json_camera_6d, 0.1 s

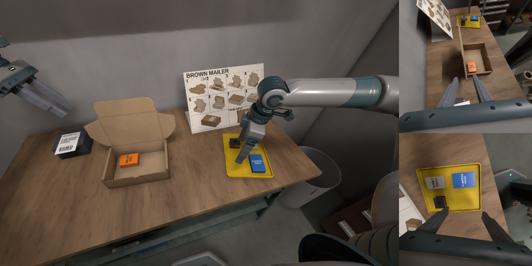R 160 62 621, -14 66 74, -25 70 -67, 101. L -456 -81 540, 55 56 63, 19 65 -74, 44. Base. Head -14 46. Camera 1465, 0 -69 -72
{"right": {"position": [0.160, 0.062, 0.621], "rotation": [0.958, 0.279, -0.063, -0.247, 0.698, -0.672], "gripper": 0.101}, "left": {"position": [-0.456, -0.081, 0.540], "rotation": [0.816, -0.522, -0.249, 0.188, 0.646, -0.740], "gripper": 0.044}, "base": [0.000, 0.000, 0.000], "head": [-0.243, 0.803]}

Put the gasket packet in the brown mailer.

{"right": {"position": [0.229, 0.064, 0.624], "rotation": [0.988, 0.146, 0.052, -0.070, 0.719, -0.692], "gripper": 0.101}, "left": {"position": [-0.456, -0.081, 0.540], "rotation": [0.816, -0.522, -0.249, 0.188, 0.646, -0.740], "gripper": 0.044}, "base": [0.000, 0.000, 0.000], "head": [-0.244, 0.801]}
